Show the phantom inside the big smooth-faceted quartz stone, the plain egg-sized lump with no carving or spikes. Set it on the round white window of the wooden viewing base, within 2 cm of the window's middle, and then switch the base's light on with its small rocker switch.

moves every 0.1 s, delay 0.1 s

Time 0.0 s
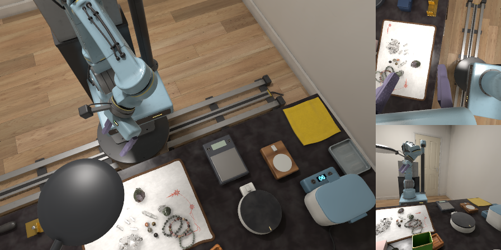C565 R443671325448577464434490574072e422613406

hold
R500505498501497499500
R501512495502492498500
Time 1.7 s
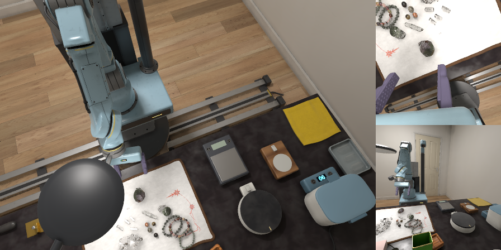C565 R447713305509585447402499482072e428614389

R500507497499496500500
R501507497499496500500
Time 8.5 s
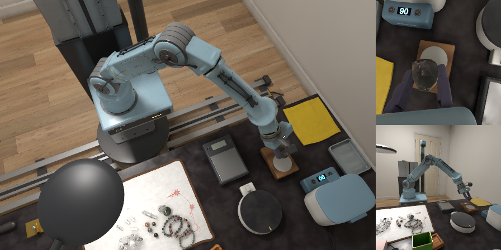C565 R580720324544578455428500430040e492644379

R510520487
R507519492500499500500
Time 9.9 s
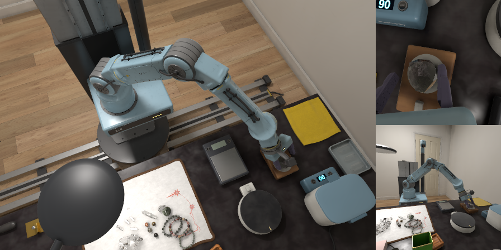C565 R583732318544578456429501430072e498653373

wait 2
R496496504
R492492509
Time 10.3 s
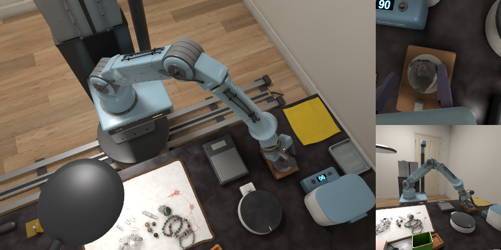C565 R583732318544578456429501430072e498653373

R488487513
R487487516
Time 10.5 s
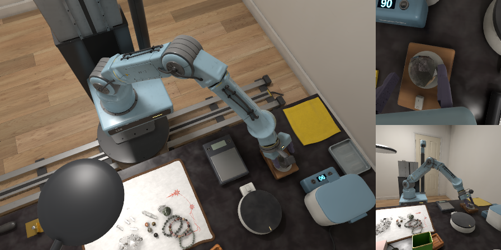C565 R581730320544578455429501430072e496650375

R493491519
R501497520
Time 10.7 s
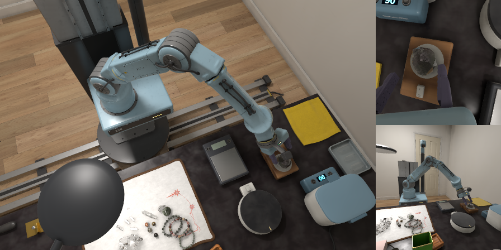C565 R579728322544578455429500430072e494646378

R508503520
R511504518500501500500
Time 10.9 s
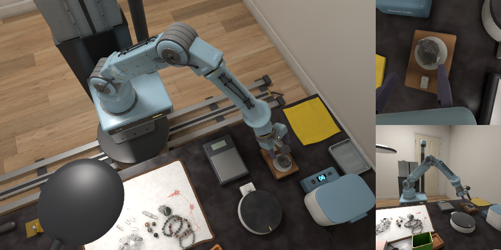C565 R578727328544578456429501430072e494645381

R511506515
R508505513
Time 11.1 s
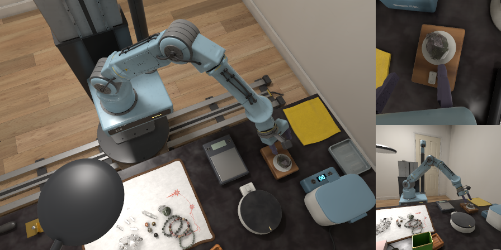C565 R580727331544578455429501430072e496646384

R505503507
R502501502
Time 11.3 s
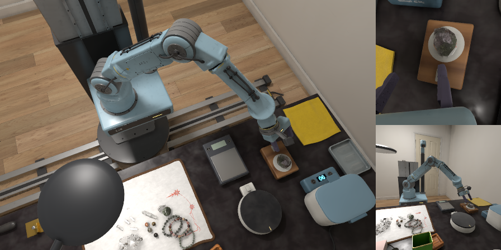C565 R583729335544578455428501431072e497647386

hold
hold
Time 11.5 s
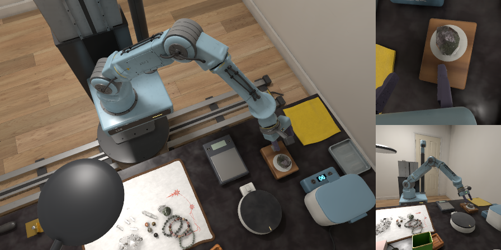C565 R583729335544578455428501431072e498648386

hold
R500502500
R500503500
